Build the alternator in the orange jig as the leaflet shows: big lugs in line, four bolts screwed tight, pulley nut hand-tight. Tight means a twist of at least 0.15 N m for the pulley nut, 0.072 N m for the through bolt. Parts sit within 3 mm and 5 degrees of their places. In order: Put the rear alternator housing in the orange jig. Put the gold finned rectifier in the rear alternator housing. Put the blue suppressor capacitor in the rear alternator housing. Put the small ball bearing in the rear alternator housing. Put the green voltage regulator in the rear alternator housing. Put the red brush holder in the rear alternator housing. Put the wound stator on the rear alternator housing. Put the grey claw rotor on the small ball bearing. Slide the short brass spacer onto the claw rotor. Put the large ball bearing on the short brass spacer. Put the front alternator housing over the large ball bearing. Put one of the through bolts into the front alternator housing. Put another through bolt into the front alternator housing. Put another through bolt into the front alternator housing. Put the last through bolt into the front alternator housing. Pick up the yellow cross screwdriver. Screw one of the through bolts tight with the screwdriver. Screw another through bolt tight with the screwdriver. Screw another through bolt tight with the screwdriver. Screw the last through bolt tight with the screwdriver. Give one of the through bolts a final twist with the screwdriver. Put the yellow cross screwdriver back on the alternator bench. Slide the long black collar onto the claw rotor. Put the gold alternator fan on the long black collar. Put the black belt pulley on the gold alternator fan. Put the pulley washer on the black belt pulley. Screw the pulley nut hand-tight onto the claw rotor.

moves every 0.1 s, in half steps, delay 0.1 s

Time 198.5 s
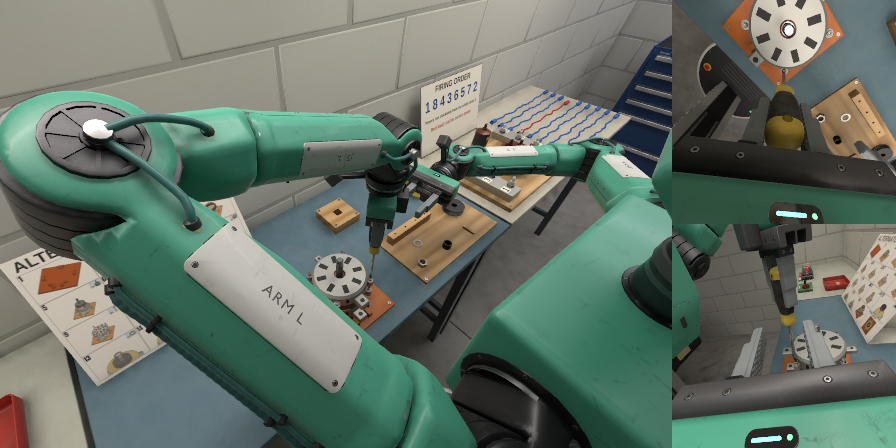C545 R537616378432505427426500568043e668614422 L521617358501600500522499598031e456536296

L499502496499614499500
L499502499499620499500
L500502497499620499500e480544517
L500502497500620500500
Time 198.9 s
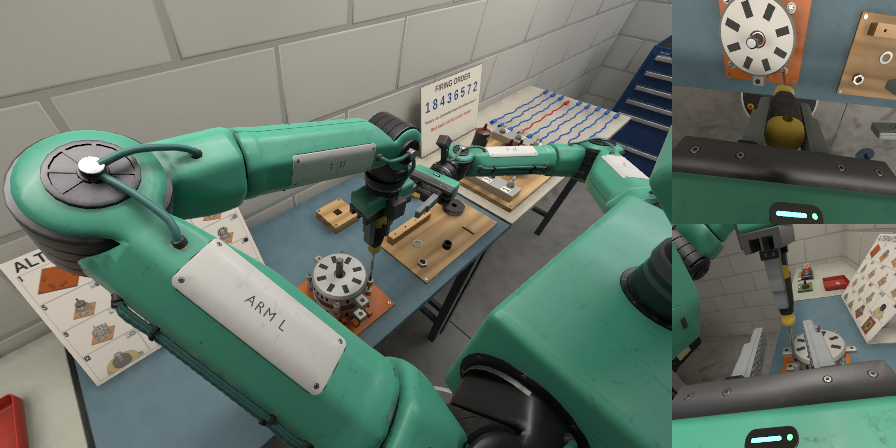C545 R537616378432505427426500568043e668614422 L521617358501600500586499550031e451544298

L500502494500620500500
L499502496499620499500e486542514
L499502496497618500500
L500502497497618500500
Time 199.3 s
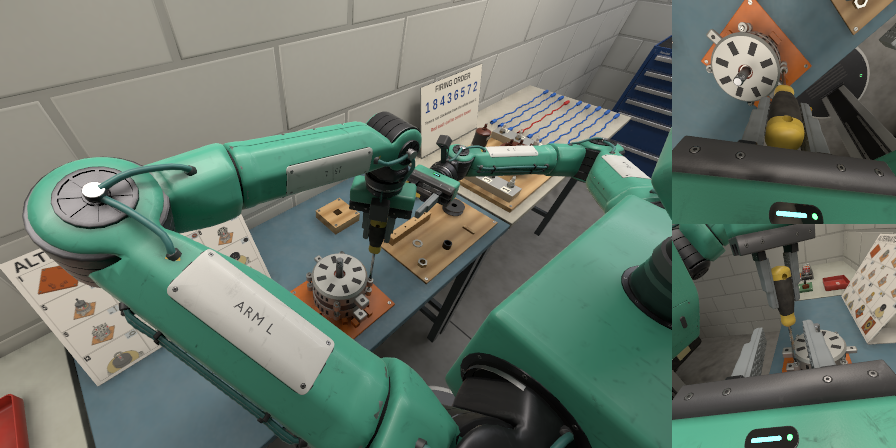C545 R537616378432505427426500568043e668614422 L521617358501600500594499465031e448552301

L500502494497618500500
L499502496497620500500e493536513
L499502496497620500500
R500498497 L499502496499620501500
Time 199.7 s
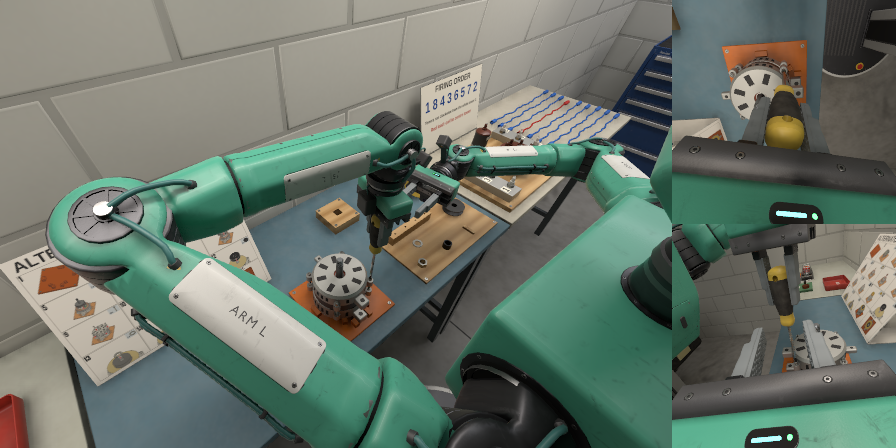C545 R537616378432505427426500568043e668614422 L521617358500600499523499403031e446562304

L499502493499620501500e494534511
L497502494499620501500
L499502496497620500500
L499502496497618500500e496530510
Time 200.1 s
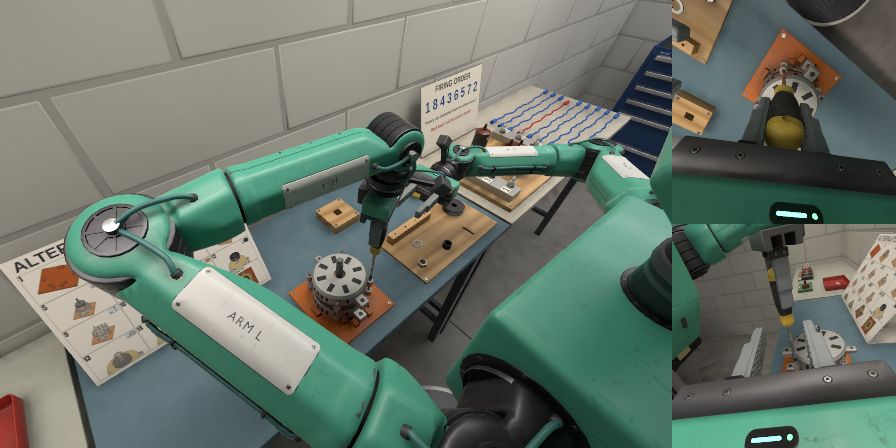C545 R538616378432505427426500568043e668614422 L521617358499600500440500420031e444569306

L499502496499618501500
L499502496499620501500
L499502496499620501500e497534508
L497500497499610501500
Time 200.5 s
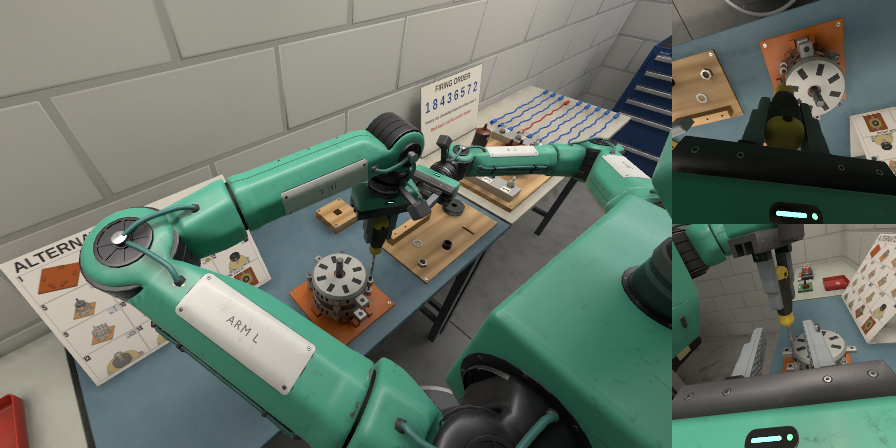C545 R538616378432505427426500568043e668614422 L521617357499600501401499484031e444573308

L497494497500566500500
L499488496500512500500
L499488496500452503500e503476497
L500492497501408501500e504466493
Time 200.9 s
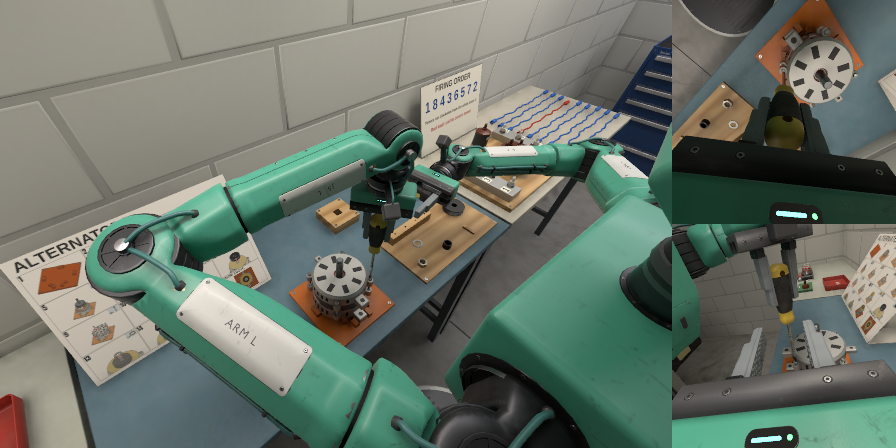C545 R537616378432505427426500568043e668614422 L520616357500600501401499516031e443576308

L501496499500388500500
L501498499500382500500
L501498499501382499500e503472492
L500498497503382500500
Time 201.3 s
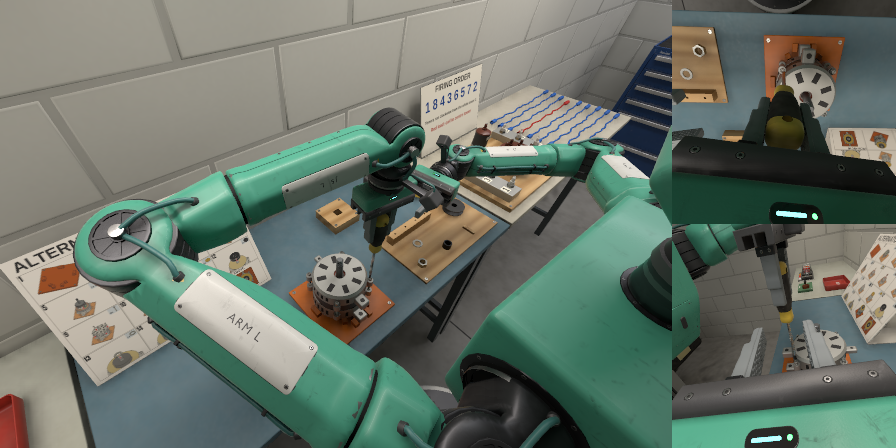C545 R537616378432505427426500568043e668614422 L521616358499600499421499439031e444570307

L499498496501384501500
L500498497500384500500e504470490
L501498499501384499500
L500498497501382501500
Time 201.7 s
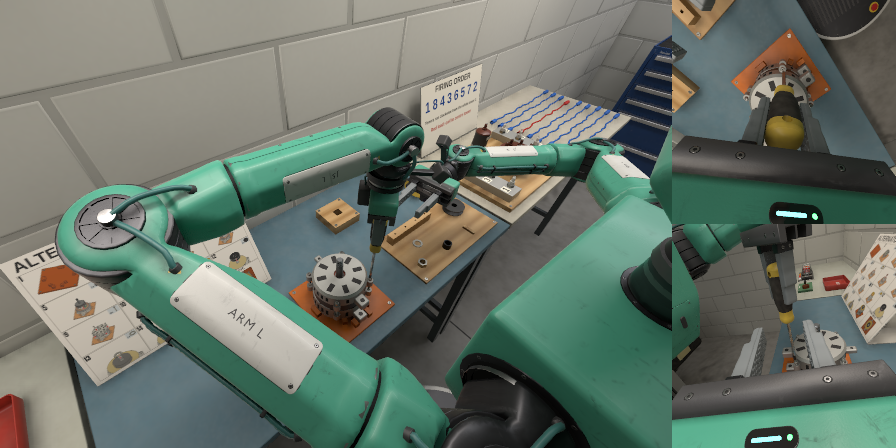C545 R537616378432505427426500568043e668614422 L521616358500600499496499400031e445563305

L499498496501382501500e507466487
L500498497501384501500
L500498497500384500500
L499498499500382500500e510466487
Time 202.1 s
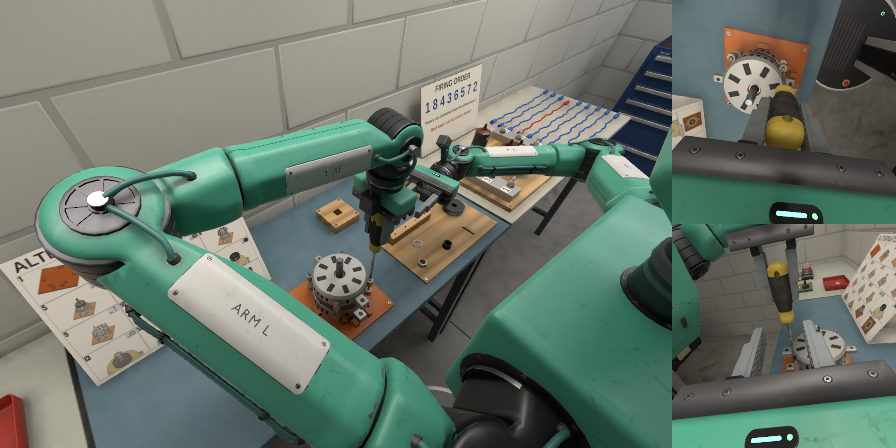C545 R537616378432505427426500568043e668614422 L521616357500600499574499432031e447556303

L499498499503384500500
L500498497501384501500
L500498494501382501500e516462488
L499498496501382501500
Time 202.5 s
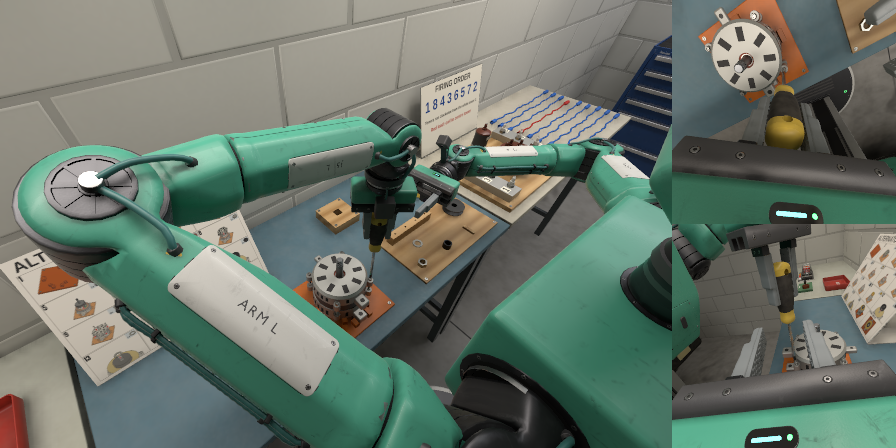C545 R537616378432505427426500568043e668614422 L521616358501600499599499512031e449548300

L500498497501384501500
L500498497500384500500e523458489
L500498497500382500500
L500496497501390501500
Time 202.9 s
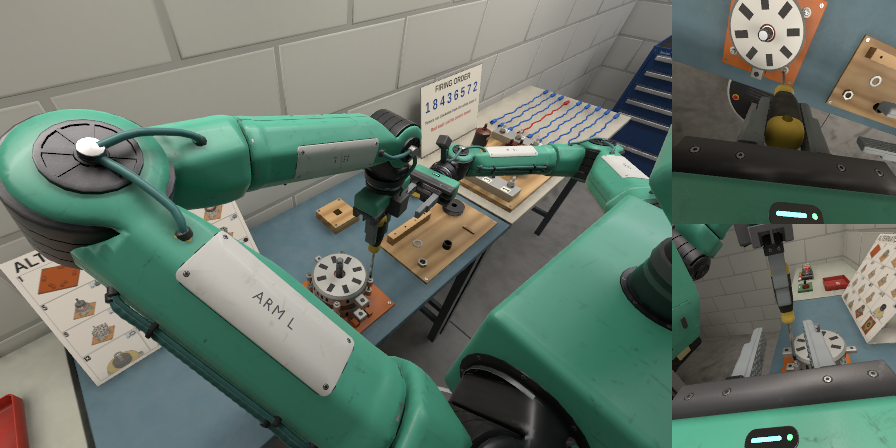C545 R537616378432505427426500568043e668614422 L521616358501600500546499589031e455537296

L500498497501430501500
L500498497500474500500
hold
hold
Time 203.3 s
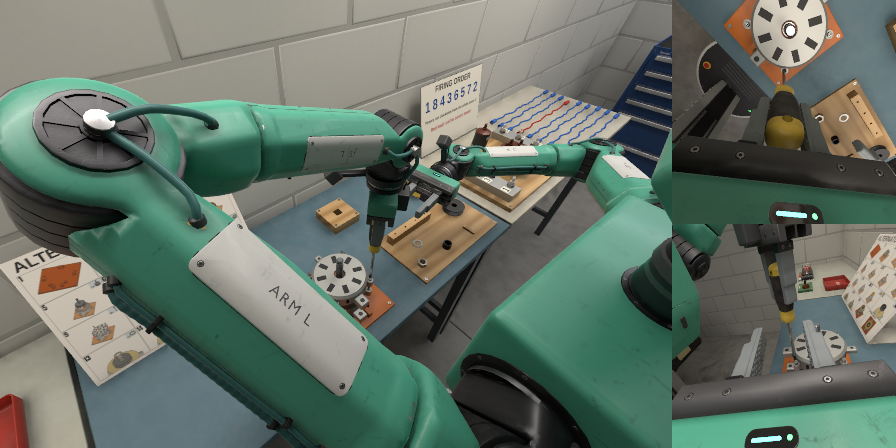C545 R538616378432505427426500568043e668614422 L521616358501600500516500599031e457533295

L500506497
L500512497501508499500
L500510497501548499500
L499504499500592500500e479536512
